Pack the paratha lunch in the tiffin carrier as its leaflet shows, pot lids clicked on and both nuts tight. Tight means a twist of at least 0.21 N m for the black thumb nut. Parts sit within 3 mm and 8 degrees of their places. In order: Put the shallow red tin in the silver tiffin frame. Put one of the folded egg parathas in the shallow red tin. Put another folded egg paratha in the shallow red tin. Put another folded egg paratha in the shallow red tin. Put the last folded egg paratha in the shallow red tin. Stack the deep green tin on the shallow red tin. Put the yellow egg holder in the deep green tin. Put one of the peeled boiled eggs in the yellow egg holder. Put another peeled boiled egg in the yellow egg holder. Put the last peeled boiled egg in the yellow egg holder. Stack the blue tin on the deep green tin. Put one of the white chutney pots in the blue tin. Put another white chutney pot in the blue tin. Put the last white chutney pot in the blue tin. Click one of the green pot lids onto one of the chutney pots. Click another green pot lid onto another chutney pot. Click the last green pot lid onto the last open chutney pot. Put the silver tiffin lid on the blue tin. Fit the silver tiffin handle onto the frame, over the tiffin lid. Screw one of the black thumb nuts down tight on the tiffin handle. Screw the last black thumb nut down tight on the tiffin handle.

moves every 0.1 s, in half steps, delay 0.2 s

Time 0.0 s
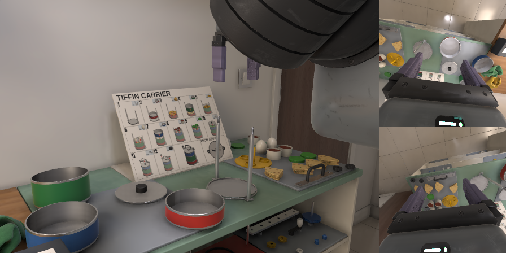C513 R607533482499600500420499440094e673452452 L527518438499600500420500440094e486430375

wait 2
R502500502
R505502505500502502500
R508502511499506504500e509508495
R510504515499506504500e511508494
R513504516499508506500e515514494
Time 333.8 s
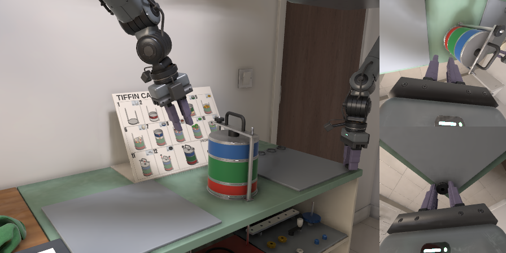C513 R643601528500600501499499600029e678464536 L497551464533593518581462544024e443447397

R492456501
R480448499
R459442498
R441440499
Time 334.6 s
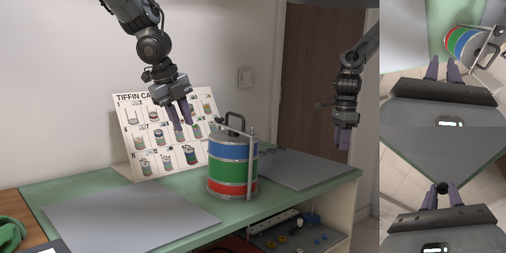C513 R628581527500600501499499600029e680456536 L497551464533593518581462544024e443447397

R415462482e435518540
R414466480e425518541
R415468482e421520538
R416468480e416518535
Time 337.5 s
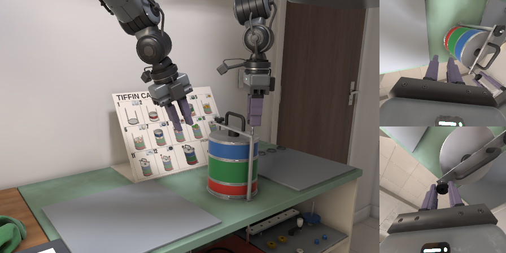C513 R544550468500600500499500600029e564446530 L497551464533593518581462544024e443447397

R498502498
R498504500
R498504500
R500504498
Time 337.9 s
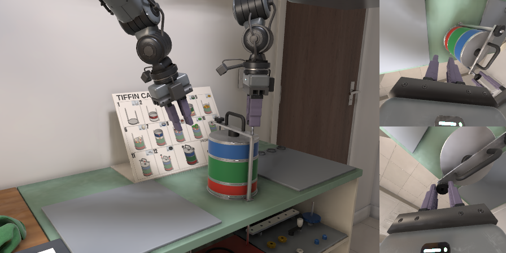C513 R543550467500600500499500600029e564447529 L497551464533593518581462544024e443447397

R500504498
R500506500
R500506500
R500508500
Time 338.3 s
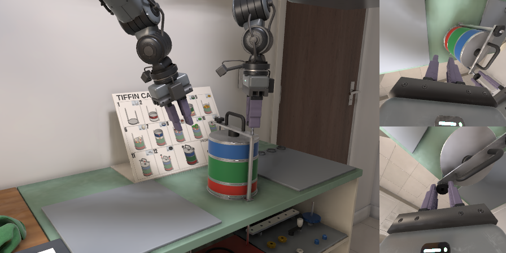C513 R543551467500600500499500600029e564447529 L497551464533593518581462544024e443447397

hold
hold
hold
R498502498500490500500
R498504500500480500500
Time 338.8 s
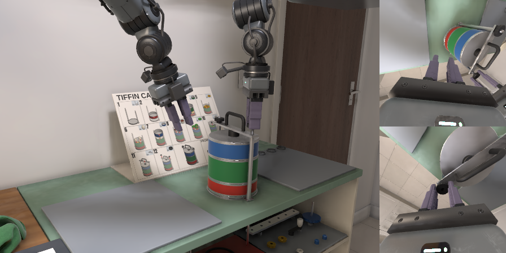C513 R543552467500600500499500600029e564448529 L497551464533593518581462544024e443447397

R498506500500472500500
R498506498500464500500
R500502498500448500500
R500500498500432502500
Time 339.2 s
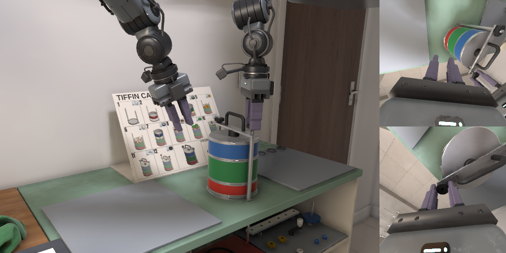C513 R543553468500600501482499598029e563447528 L497551464533593518581462544024e443447397

R498500498500418502500
R498500498500410500500
R498500498500406498500e495490497
R498500498500404500500e498496500
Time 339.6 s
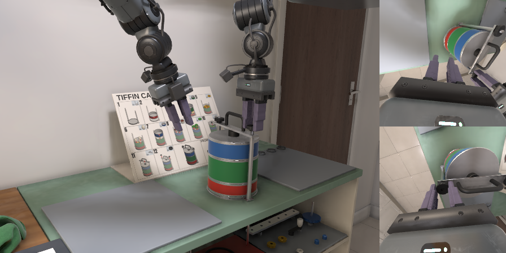C513 R543553467499600501433499574029e560442526 L497551465533593518581462544024e443447397

R498500498498404500500e503500504 Le501508496
R500498498498404500500e505502503
R500498498500404500500e497490496 Le499492504
R500502498500406500500e500502500
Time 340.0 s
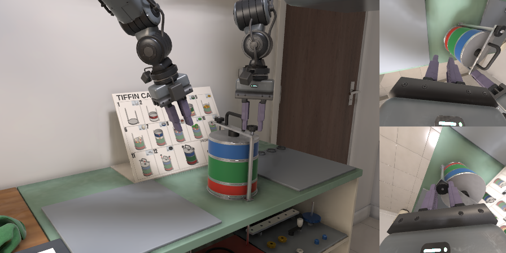C513 R543553467499600501400499510029e561442526 L497550464533593518581462544024e443448396

R500500498500414500500e502504502
R500502498500426500500
R500504498500442500500
R500506498500460500500
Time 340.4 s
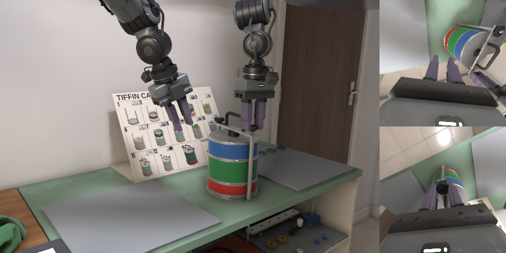C513 R543553467499600500417499444029e560441525 L497550465533593518581462544024e443447397

R500504498500480500500
R500506498
R500506498
R499504496
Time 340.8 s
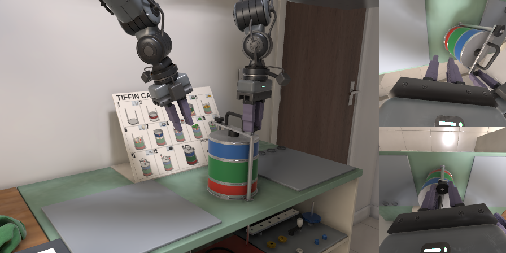C513 R543554467499600500434500425029e559440524 L497551465533593518581462544024e443447397

R500504498498512500500
R500506498498524500500
R500506498500532500500
R500506498500538500500
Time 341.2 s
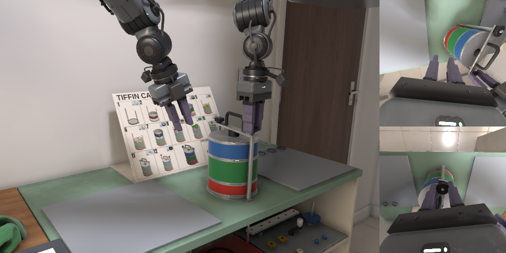C513 R543555467499600500429499429029e560441525 L497551465533593518581462544024e443447397

R500506498498554500500
R500506498498570500500
R501504496500584500500
R499504496500594500500
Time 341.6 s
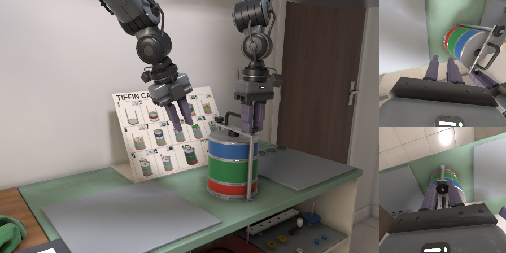C513 R543555467499600500409499458029e561445527 L497551465533593518581462544024e443447397

R499504496498598500500
R499504496498598500500
R499504496498600500500e509520505
R499504496498600502500e507516505
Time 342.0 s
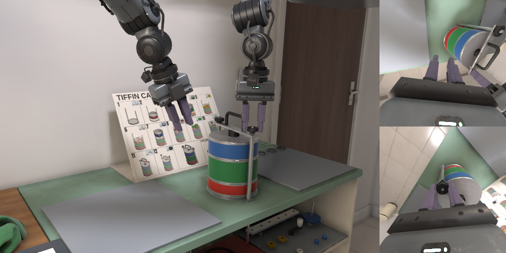C513 R543555468500600501404499527029e564451529 L497551465533593518581462544024e443447397

R498504498498598502500
R498504498498598500500
R498504498500600500500e504512499
R498504498500600500500e498500498
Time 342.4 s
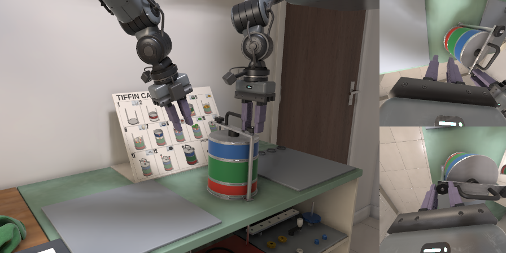C513 R543555468500600501447499585029e566455530 L497551464533593518581462544024e443448396

R498504498500600500500e504510501
R498504498500600500500e498500498
R498504498500598500500e498498500
R498504498500598502500e504510501
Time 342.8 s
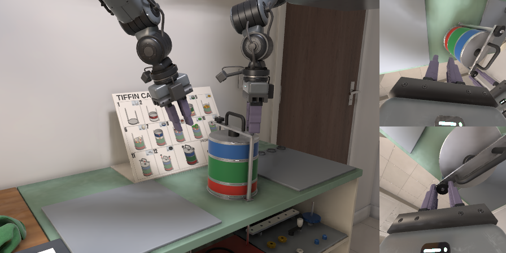C513 R543555467501600501520499598029e566455530 L497551465533593518581462544024e443447397

R498504500500600502500e506512501
R498504500500600500500e496494499
R498504500500600500500e498496500
R498504500500600502500e502506502
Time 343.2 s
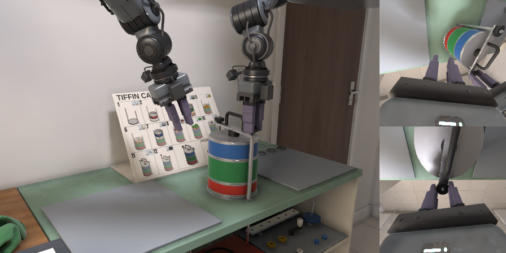C513 R543555467501600500581499559029e566455530 L497551465533593518581462544024e443448397

R498504500500600500500e500498500
R498504500498598500500e502504502
R498504500500598502500e500502502
R500504500500598500500e500500500
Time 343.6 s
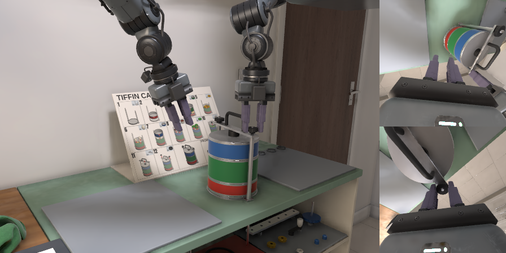C513 R543555467501600500599499488029e566456530 L497551464533593518581462544024e443447397

R500504500500598500500e504508501
R500504500500598500500e500500498
R500504500500598500500e500500500
R500504500500598500500e507514503
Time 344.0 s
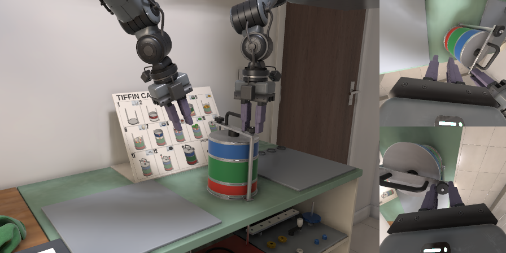C513 R543555467500600500565500424029e566455530 L497551465533593518581462544024e443447397

R500504500500586500500e511522504
R500504498500572500500e508522503
R500504500500552500500e508518503
R500504500500534500500e507512503
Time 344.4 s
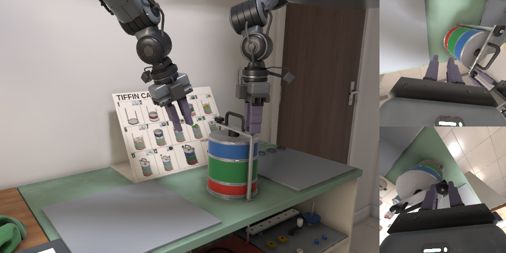C513 R543555467500600500502500400029e567459530 L497551464533593518581462544024e443447397

R500504500500518500500
hold
hold
R500504500500500500514
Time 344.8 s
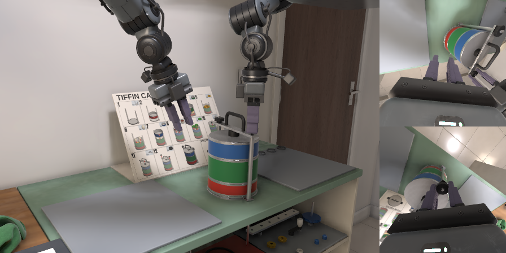C513 R543555467500600500480500402029e568460531 L497551464533593518581462544024e443447397

R500504500500500500507
hold
hold
R500500500500498500500
R500494500500496500500e496486501
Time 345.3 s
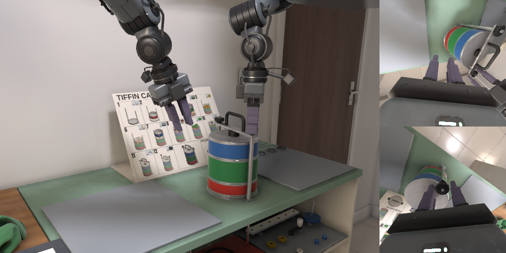C513 R543555467500600500480500402043e568460531 L497551464533593518581462544024e443447397

R500488500500490500500e490472499
R500484500500478500500e486462498
R502484500500466500500e488466498
R500490500500450500500e492474497
